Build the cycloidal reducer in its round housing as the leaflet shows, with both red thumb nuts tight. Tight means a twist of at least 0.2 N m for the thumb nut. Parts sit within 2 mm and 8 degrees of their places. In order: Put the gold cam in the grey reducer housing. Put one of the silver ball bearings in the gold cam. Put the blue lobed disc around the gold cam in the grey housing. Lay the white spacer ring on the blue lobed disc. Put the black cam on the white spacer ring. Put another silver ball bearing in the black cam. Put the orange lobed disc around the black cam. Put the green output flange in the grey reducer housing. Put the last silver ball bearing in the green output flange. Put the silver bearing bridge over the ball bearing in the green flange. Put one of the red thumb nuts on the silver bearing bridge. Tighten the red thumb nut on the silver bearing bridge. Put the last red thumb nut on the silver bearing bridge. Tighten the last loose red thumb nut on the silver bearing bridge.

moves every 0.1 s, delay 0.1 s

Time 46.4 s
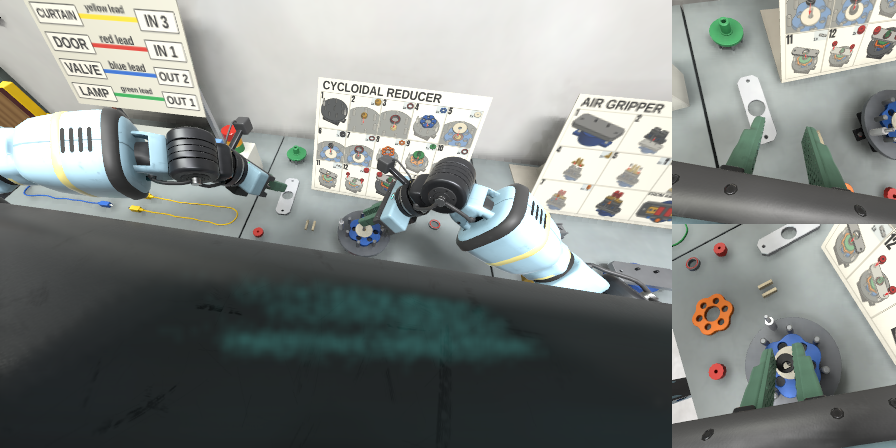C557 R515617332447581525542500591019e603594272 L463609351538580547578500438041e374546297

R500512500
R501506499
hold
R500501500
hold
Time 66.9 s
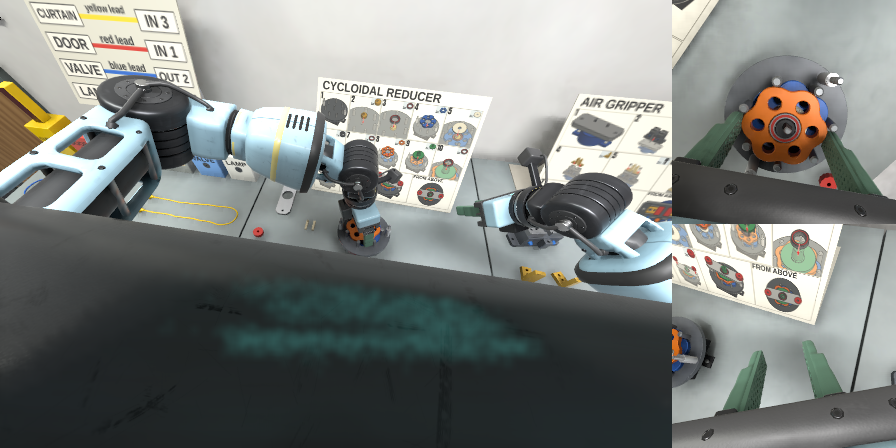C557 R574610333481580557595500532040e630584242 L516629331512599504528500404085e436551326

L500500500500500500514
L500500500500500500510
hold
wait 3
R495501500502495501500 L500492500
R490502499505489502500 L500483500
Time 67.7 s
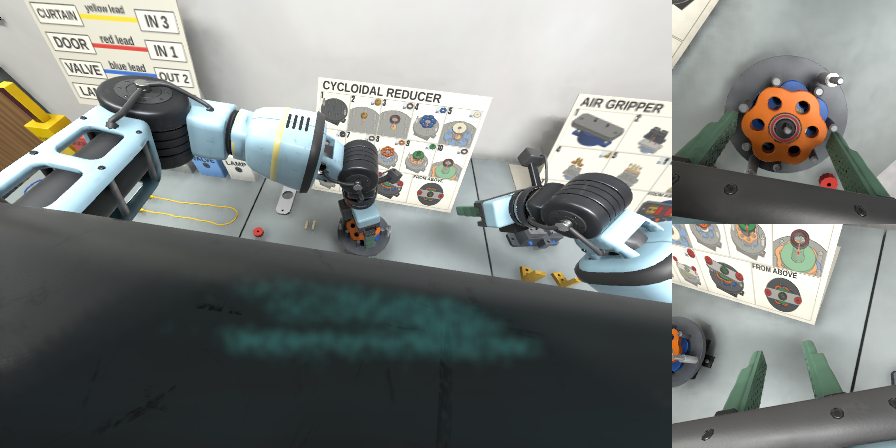C557 R574610333481580557595500532040e630584242 L516629331512599504528500404095e435551326

R488502498507486503500 L498473501500499499500
R488502497507485503500 L495467502500497499460
R487503497507484504500 L487471508501494497460
R486503497506484504500 L477482515502491495460
R485503497506484505500 L466492521502488494467
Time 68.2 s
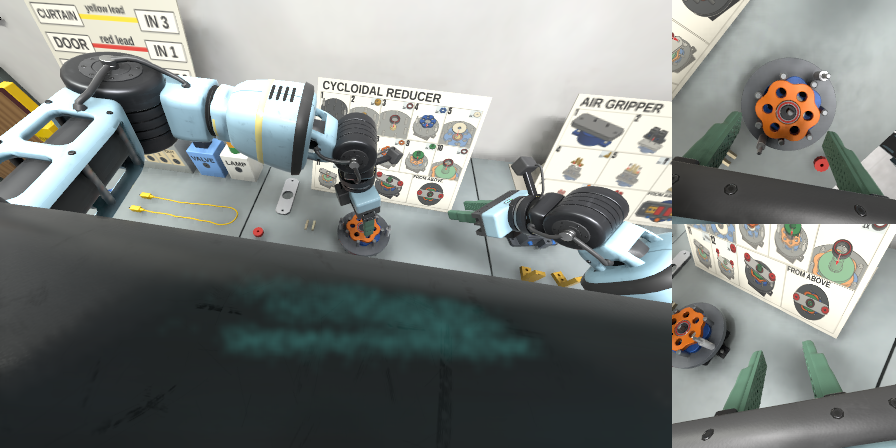C557 R568611332462571559584500554040e632583238 L513615332514599505532500405079e430544326

R485502498506484505500 L460496525503485493500
R487503497506484506500 L457499527504484493500e452499487
R487503496506484506500 L458500528505484493500e455499484
R487503496505484506500 L461500530505484493500e460502484
R487503496505484506500 L464501531505484493500e466504484
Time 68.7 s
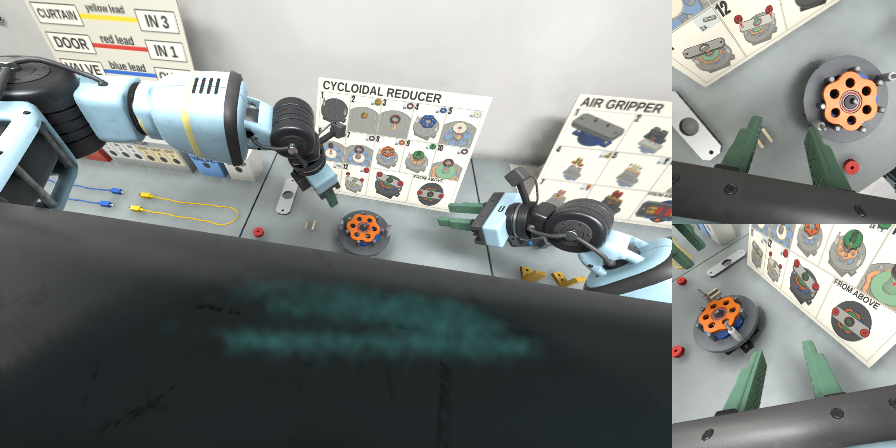C557 R561613331439561551564500577040e633583236 L492613346523596517556501417046e406543321

R487504496504484507500 L467502533505484493500e473505486
R487502496504484507500 L470500535506484494500
R486503495503484507500 L474502537507484495500
R487502495503484507500 L479502541507484495500
R488502496503484508500 L482502544507484495500
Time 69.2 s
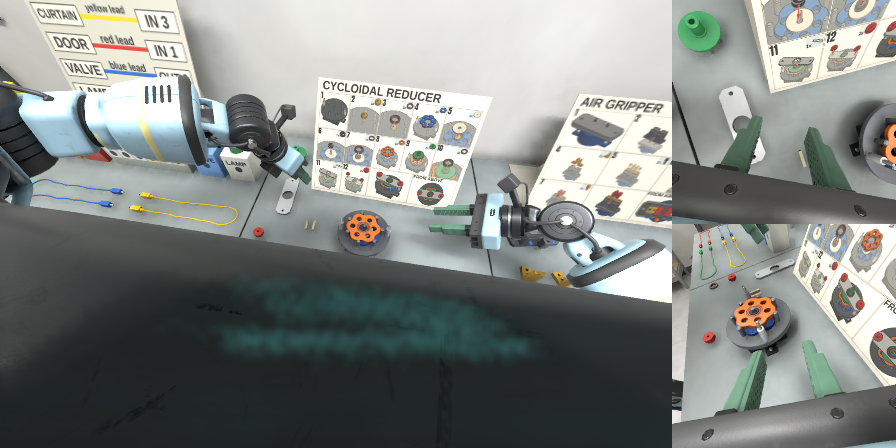C557 R554614328419548534539501592040e628588239 L475614364527590534578500438046e392546313

R488502495503484508500 L486503546508484495500
R488502494502485508500 L490504548509483496500e513507507
R490502495501487506500 L494505550508483497500e520507511
R494501497501493504500 L496504552508484497500e524510512
L496506551509484498500e527513512
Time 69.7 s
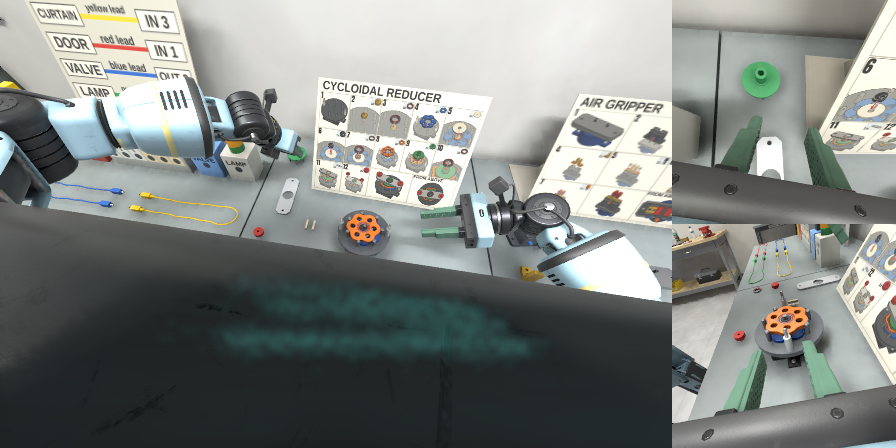C557 R548615326408536513514500599040e621595246 L468615387522583552592500462046e397550316

R500500500500500500500 L495507549509485498500e530513511
L496511543508487499500
L497516527505491499500
L500520511
L501512503
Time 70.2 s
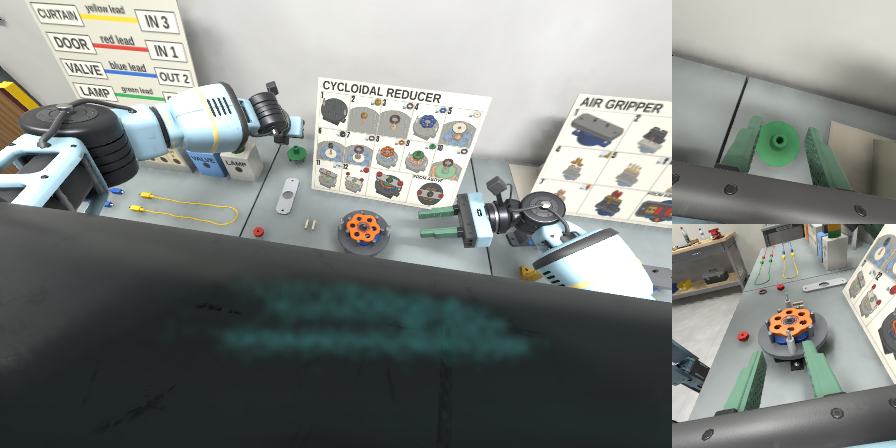C557 R547615326406534510510500599040e620596246 L465621412508574567599500488046e411557321

L501504500
hold
hold
hold
hold
L501507499
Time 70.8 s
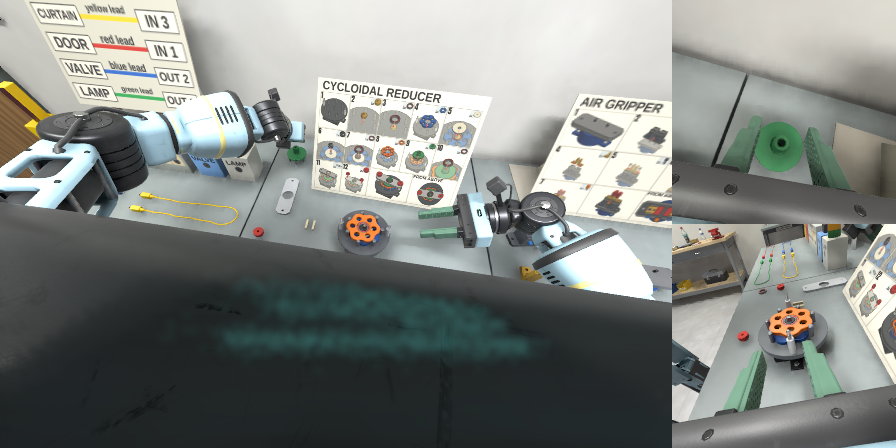C557 R547615325406534510510500599040e620596246 L465624413508573568599500489046e412559321

L502515498
L503519498
L502516499
L501514500
L500513500
